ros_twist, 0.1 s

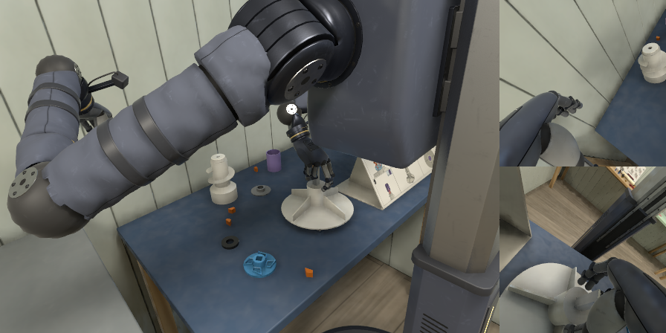R 307 -140 109, 1 2 -100, -99 14 -1, 60, tips 15 7 124, 24 81 125, 6 82 126, -10 43 56, -22 41 51. L 560 332 322, 0 0 -100, -87 50 0, 96, tips 15 12 123, 21 -106 124, 4 -106 125, -13 -107 122, -28 -104 102. Base. Camera -217 512 587, 71 -55 -44, -65 -75 -11

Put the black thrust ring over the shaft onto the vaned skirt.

right_twist: {linear: {x: -0.001, y: 0.002, z: 0.200}, angular: {x: 0.00, y: 0.00, z: 0.00}}
right_gripper: {position: 0.069}
right_thumb: {thumb_x: 0.000, thumb_y: 0.000, thumb_z: 0.000}
right_index: {index_x: 0.000, index_y: 0.000, index_z: 0.000}
right_middle: {middle_x: 0.000, middle_y: 0.000, middle_z: 0.000}
right_ring: {ring_x: 0.001, ring_y: 0.016, ring_z: 0.015}
right_little: {little_x: -0.011, little_y: 0.008, little_z: -0.007}
left_twist: {linear: {x: 0.000, y: 0.000, z: 0.000}, angular: {x: 0.00, y: 0.00, z: 0.00}}
left_gripper: {position: 0.096}
left_thumb: {thumb_x: 0.000, thumb_y: 0.000, thumb_z: 0.000}
left_index: {index_x: 0.000, index_y: 0.000, index_z: 0.000}
left_middle: {middle_x: 0.000, middle_y: 0.000, middle_z: 0.000}
left_ring: {ring_x: 0.000, ring_y: 0.000, ring_z: 0.000}
left_little: {little_x: 0.000, little_y: 0.000, little_z: 0.000}
cmd_vel: {linear: {x: 0.000, y: 0.000}, angular: {z: 0.00}}
